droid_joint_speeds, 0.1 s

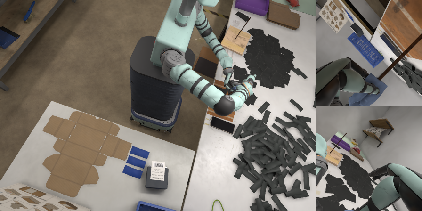R joints 96 55 -104 102 31 3 70, 515 -18 980, 8 42 -90, 48 77 41, 81, tips 12 -12 103, 18 88 105, 3 89 106. L joints 31 26 -45 99 -101 24 38, 484 -52 901, 85 -51 -14, 52 85 3, 2, tips 12 -30 107, 18 -45 106, 4 -43 107. Torso joints 265. Base. Camera 89 -830 1992, -4 42 -91, 95 29 10

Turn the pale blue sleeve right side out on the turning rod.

[0.00, 0.00, 0.01, 0.01, 0.00, -0.02, 0.00, 0.00, 0.000, 0.000, 0.000, 0.000, 0.000, 0.000, 0.000, 0.000, 0.000, -0.01, 0.01, 0.00, 0.01, -0.01, 0.00, 0.01, 1.00, 0.000, 0.000, 0.000, 0.000, 0.000, 0.000, 0.000, 0.000, 0.000, 0.000, 0.000, 0.000, 0.00]
